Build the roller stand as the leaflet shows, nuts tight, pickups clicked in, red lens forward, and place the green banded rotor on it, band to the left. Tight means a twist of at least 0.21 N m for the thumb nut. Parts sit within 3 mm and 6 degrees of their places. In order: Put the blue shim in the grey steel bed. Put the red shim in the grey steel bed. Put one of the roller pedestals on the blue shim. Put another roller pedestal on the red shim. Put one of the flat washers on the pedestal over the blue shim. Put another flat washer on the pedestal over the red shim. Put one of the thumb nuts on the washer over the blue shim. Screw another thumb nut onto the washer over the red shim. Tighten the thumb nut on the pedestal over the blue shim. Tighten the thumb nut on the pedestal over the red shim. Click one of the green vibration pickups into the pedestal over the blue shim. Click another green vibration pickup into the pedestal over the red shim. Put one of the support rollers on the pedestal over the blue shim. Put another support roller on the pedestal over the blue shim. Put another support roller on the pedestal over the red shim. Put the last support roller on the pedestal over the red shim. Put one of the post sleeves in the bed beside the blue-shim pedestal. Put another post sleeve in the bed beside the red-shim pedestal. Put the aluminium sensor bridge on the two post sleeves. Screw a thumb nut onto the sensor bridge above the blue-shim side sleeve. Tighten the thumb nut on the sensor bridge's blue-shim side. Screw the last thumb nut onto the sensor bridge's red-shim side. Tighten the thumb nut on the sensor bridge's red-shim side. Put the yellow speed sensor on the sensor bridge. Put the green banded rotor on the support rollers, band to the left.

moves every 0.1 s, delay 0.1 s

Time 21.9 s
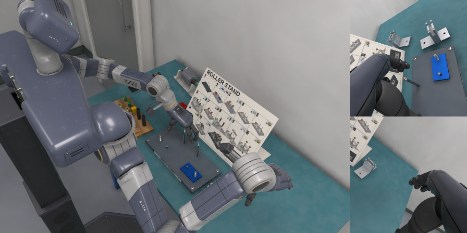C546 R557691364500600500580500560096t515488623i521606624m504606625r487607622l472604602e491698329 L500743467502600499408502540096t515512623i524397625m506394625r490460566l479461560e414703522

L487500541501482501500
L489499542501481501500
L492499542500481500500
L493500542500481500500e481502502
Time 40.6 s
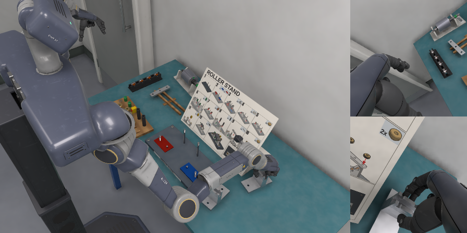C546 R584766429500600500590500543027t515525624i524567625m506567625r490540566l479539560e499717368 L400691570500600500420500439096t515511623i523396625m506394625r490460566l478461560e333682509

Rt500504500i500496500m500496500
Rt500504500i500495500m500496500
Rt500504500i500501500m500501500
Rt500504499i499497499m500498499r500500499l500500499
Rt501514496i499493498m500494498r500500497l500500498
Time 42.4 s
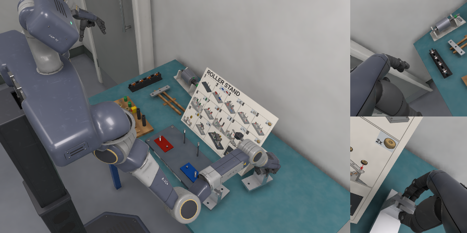C546 R584759429500600500590499543019t515529624i523564626m507564625r490541557l478541551e500716366 L400691570500600500420500439096t515511623i523396625m506394625r490460566l478461560e333682509

R499496499500500501500r500502499
hold
hold
R493492497500496500500
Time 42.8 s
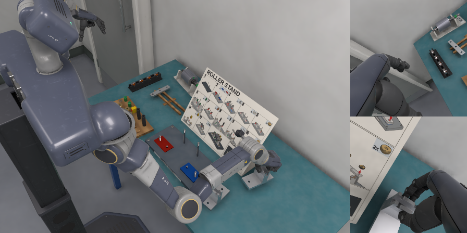C546 R584758429499600500590500543019t515529624i523564626m507564625r490543556l478541551e501715366 L400691570500600500420500439096t515511623i523396625m506394625r490460566l478461560e333682509

R486484494500492500500
R477476490500488500500
R471470487500484500500
R469469487500481500500
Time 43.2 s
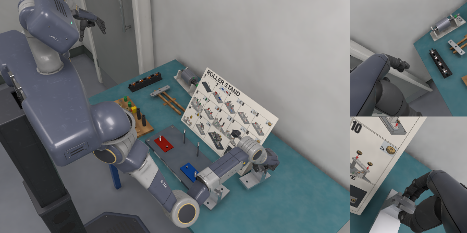C546 R577751426500600500583500555019t515529624i523564626m507564625r490543556l478541551e496717360 L400691570500600500420500439096t515511623i523396625m506394625r490460566l478461560e333682509

R469471488500481500500e493498481
R470476491500481501500
R471480494500481501500
R471485497500481501500
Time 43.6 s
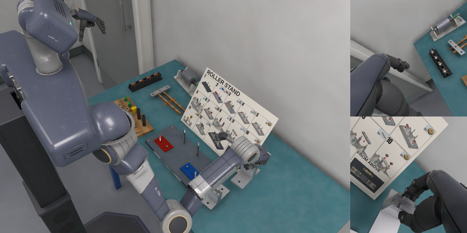C546 R562739422501600500562500579019t515529624i523564626m507564625r490543556l478541551e493717354 L400691570500600500420500439096t515511623i523396625m506394625r490460566l478461560e333682509

R470490499500481501500
R470494502500481501500
R471496503500481501500
R471498503500481501500
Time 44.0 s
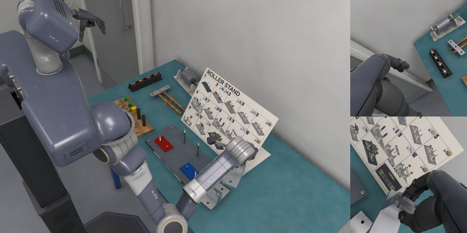C546 R551737422500600500540500591019t515529624i523564626m507564625r490543556l478541551e490718352 L400691570500600500420500439096t515511623i523396625m506394625r490460566l478461560e333682509

R471499504500481500500e496500496
R471499505500481500500e498499496
R472498504500481501500
R472498504500481501500
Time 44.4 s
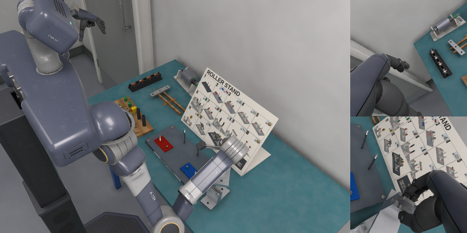C546 R537737425500600500509500600019t516529624i523564626m507564625r490543556l478541551e488718350 L400691570500600500420500439096t515511623i523396625m506394625r490460566l478461560e333682509

R472499506500481500500
R472500508501481500500
R472500510500481501500
R473501513500481501500
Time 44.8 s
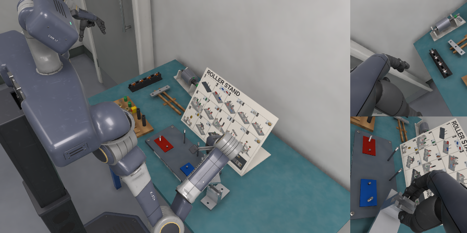C546 R525737428500600500480500598019t516529624i523564626m507564625r490543556l478541551e488718351 L400691570500600500420500439096t515511623i523396625m506394625r490460566l478461560e333682509

R474502516500482500500
R475503519500482500500e512496508
R475504521500481500500e515495510
R476507521500482500500e514497513
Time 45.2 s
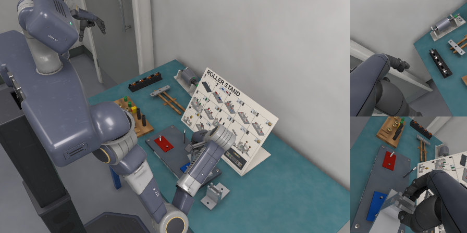C546 R515739437500600500454500589019t516529624i523564626m507564625r490543556l478541551e493717355 L400691570500600500420500439096t515511623i523396625m506394625r490460566l478461560e333682509

R477510519501483501500e510499514
R486514512501489500500e503502509
R494517504500496500500e496504503 L499499498
R499511499
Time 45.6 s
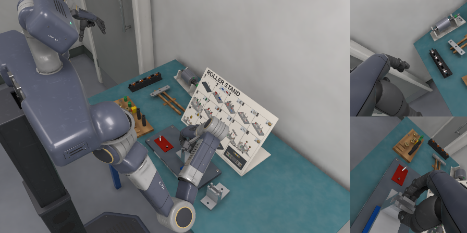C546 R508745443500600500439499580019t516529624i523564626m507564625r490543556l478541551e495718359 L400692570500600500420500439096t515511623i523396625m506394625r490460566l478461560e333682509

hold
hold
Rt501523492m499488495
R499499499
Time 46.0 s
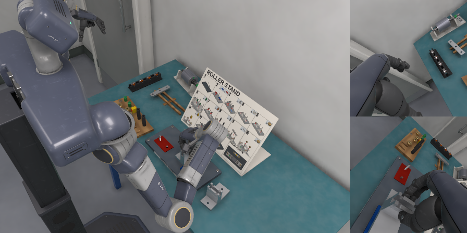C546 R508747443499600500440499580019t515529624i523564626m507564625r490543556l478541551e494718359 L400691570500600500420500439096t515511623i523396625m506394625r490460566l478461560e333682509

R499502499
R499505499
R499507498
R500509498
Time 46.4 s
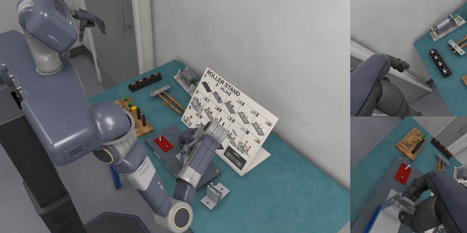C546 R508749443499600500440499580019t515529624i523563626m506564625r490543556l478541551e493719359 L400691570500600500420500439096t515511623i523396625m506394625r490460566l478461560e333682509

R500509499
R499508499501499500500
R499504499
hold
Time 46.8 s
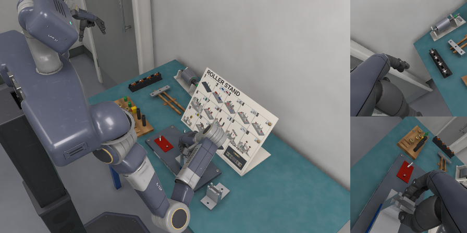C546 R508753443499600501439499579019t515529624i523563626m506564625r490543556l478541551e491720359 L400691570500600500420500439096t515511623i523396625m506394625r490460566l478461560e333682509

hold
R500504498
R500510498
R499512499
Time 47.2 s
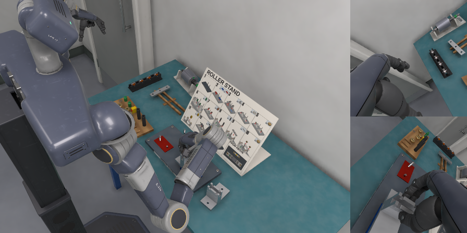C546 R508755443499600501439499579019t515529624i523563626m506564625r490543556l478541551e490721359 L400691570500600500420500439096t515511623i523396625m506394625r490460566l478461560e333682509

R499511499
R499506499
hold
hold
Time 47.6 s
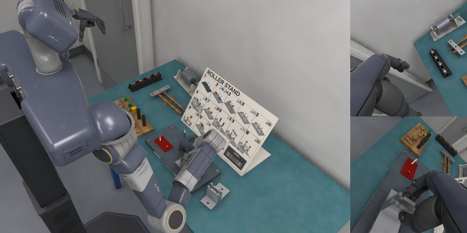C546 R508759443499600501439499579019t515529624i523563626m506564625r490543556l478541551e489722360 L400691570500600500420500439096t515511623i523396625m506394625r490460566l478461560e333682509

R500501499t502518494i499491497m499491496
Rt501506499i500497499m500497499
Rt500499500i500501500m500501500
Rt500498500i500502500m500502500
Rt500497500i500503500m500503500
Rt500496500i500504500m500504500
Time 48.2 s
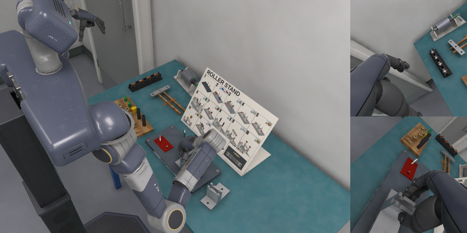C546 R508759443499600501439499579025t515526624i523566626m506566625r490543556l478541551e489722360 L400691570500600500420500439096t515511623i523396625m506394625r490460566l478461560e333682509

Rt500492500i500509500m500508500r500498504l500499504
R499499498t500494500i500507500r500499504l500499503
Rr500498507l501498505
Rr500500504l500500503
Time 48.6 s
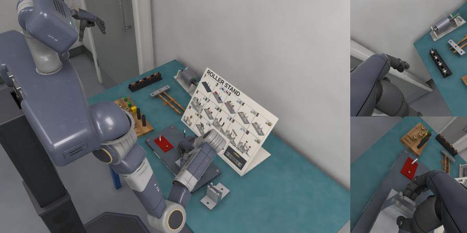C546 R508759443499600501439499579039t515520624i524574626m506574625r490541560l478540554e489722360 L400691570500600500420500439096t515511623i523396625m506394625r490460566l478461560e333682509

R500498499r500500503l500500503
R500491499r500500502l500500503
R500483498500501500500r500500502l500500502
R499477494500504500500l501500501
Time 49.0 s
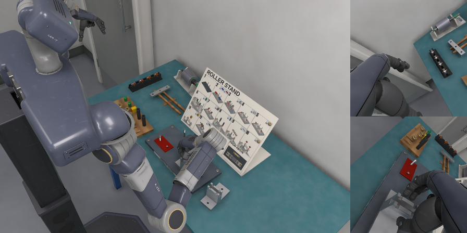C546 R508754443499600501440499580040t515519624i524574626m506574625r490541565l478540559e490721360 L400691570500600500420500439096t515511623i523396625m506394625r490460566l478461560e333682509

R497476488500507500500r500499501l501500501e497498490
R495485480500512500500r500499501
R495495474500516500500l500499501
R495500472500517500500
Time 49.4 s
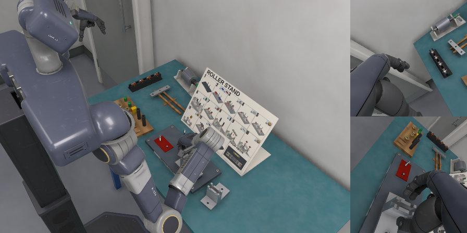C546 R507749435500600501454499589040t515519624i524574626m506574625r490540566l479539559e481723354 L400691570500600500420500440096t515511623i523396625m506394625r490460566l478461560e333682509

R497501474500517500500
R500501477500518500500
R503500480499517500500
R505500484499515500500
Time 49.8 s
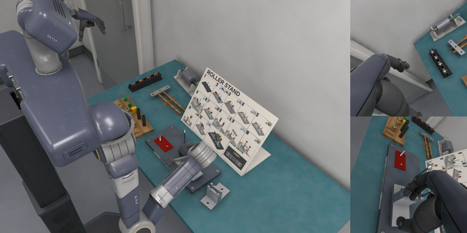C546 R507749425500600501481499598040t515519624i524574626m506574625r490540566l478539560e463728354 L399691570500600500420500439096t515511623i523396625m506394625r490460566l478461560e333682509

R507500487500513500500e495492480
R508501488500512500500e516470447
R508501486500514500500e524455435
R509501484500517500500e520450443
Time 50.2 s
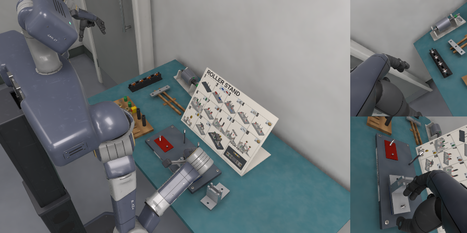C546 R510750421501600500499500600040t515519624i524574626m506574625r490540566l478539560e466718336 L400691570500600500420500439096t515511623i523396625m506394625r490460566l478461560e333682509

R510501483500518500500e516450455
R511501485501518500500e513454465
R511500486501518500500e509461474
R512500487501518500500e506469482
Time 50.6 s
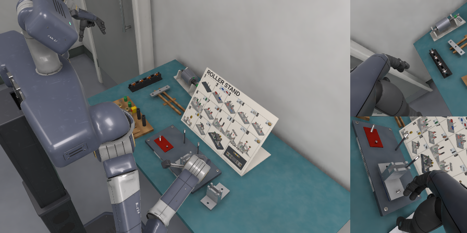C546 R515750413500600501529499596040t515519624i524574626m506574625r490540566l478539560e472698321 L400691570500600500420500439096t515511623i523396625m506394625r490460566l478461560e333682509

R515500488500518500500e503481490
R518501490500518500500e501493497
R521501493500518500500e504499501
R524501495500518500500e508501503
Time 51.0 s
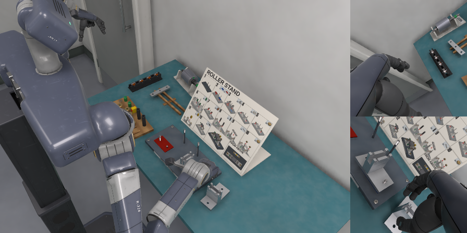C546 R522750410500600501551500586040t515519624i524574626m506574625r490540566l478539560e474693318 L400691570500600500420500439096t515511623i523396625m506394625r490460566l478461560e333682509

R526501497500518499500e511502505
R526502498500517499500e513503506
R518508498500512500500e511502505
R510512499500506500500e506504505
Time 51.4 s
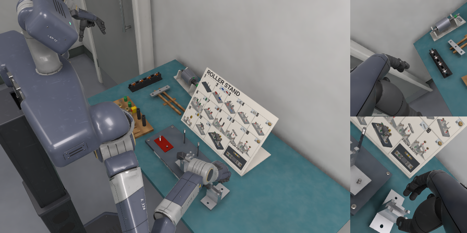C546 R533753409500600500570500571040t515519624i524574626m506574625r490540566l478539560e479694320 L400691570500600500420500439096t515511623i523396625m506394625r490460566l478461560e333682509

R503509499e501504503
R500503499500501500500
hold
hold
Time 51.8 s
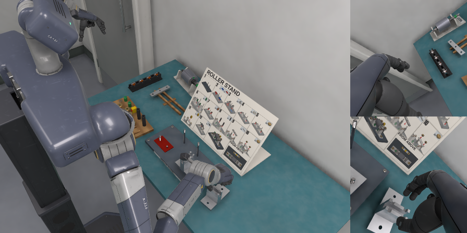C546 R534755409500600500571500570040t515519624i524574626m506574625r490540566l478539560e479695321 L400691570500600500420500439096t515511623i523396625m506394625r490460566l478461560e333682509

R499506499t500497500i500503500m500503500e504495499
R499513498500499499500e507492499
R500517498e504498501
R500519499
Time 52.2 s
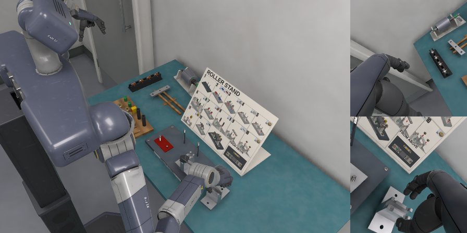C546 R534760409501600500571499571046t515516624i524577626m506577625r490540566l478539560e481693321 L400691570500600500420500439096t515511623i523396625m506394625r490460566l478461560e333682509

R499519499
R499515499500500500500
R499508499
hold
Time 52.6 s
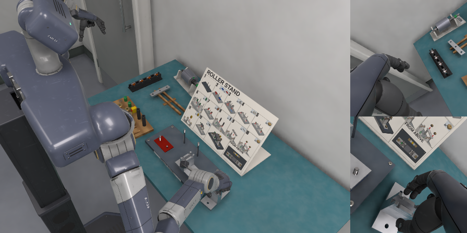C546 R534766409501600500571500571046t515516624i524577626m506577625r490540566l478539560e480696322 L400691570500600500420500439096t515511623i523396625m506394625r490460566l478461560e333682509

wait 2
Rt500506500i500495500m500495500
hold
Ri500494500m500495500
Rt500504500i500494500m500495500
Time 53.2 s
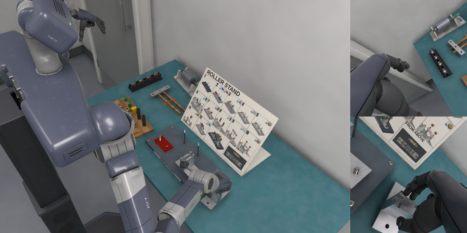C546 R534766409501600500571500571035t515522624i524572626m506572625r490540566l478539560e480696322 L400691570500600500420500439096t515511623i523396625m506394625r490460566l478461560e333682509

Rt500504500i500494500m500495500
Rt500504500i500494500m500495500
Rt500504500i500494500m500495500
Rt500504500i500494500m500495500
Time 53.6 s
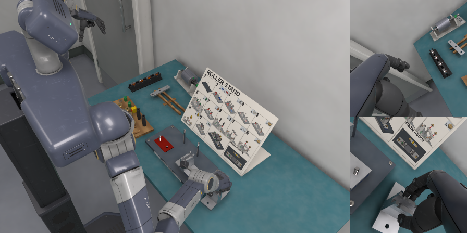C546 R534766409501600500571500571026t515525624i524566626m506567625r490540566l478539560e480696322 L400691570500600500420500439096t515511623i523396625m506394625r490460566l478461560e333682509

Rt500504500i500499499m500495500
Rt500504499i500496499m500498499
Rt501514496i499491497m500494497r500500498l501501498
Rt502523492i498486496m499490495r500500497
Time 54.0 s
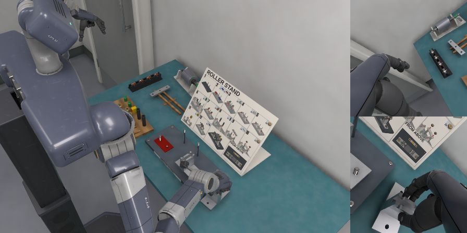C546 R534766409501600500571500571021t515528624i524564626m506564625r490540565l479539559e480696322 L400691570500600500420500439096t515511623i523396625m506394625r490460566l478461560e333682509

Rt503525491i497485495m499488495r500500497l501500497
Ri497485495m499488495r500500497l500500497
Rr500500497
Rr500500497l500500498
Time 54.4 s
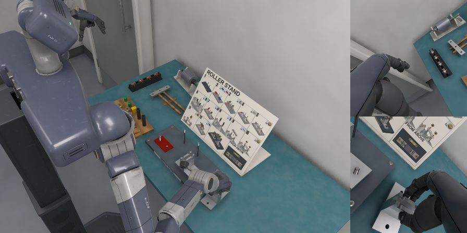C546 R534766409501600500571500571019t515529624i523563626m506563625r490540561l479540555e480696322 L400691570500600500420500439096t515511623i523396625m506394625r490460566l478461560e333682509

Rr500500497l501501498
hold
R500496499r500501498l500501498
R500489499
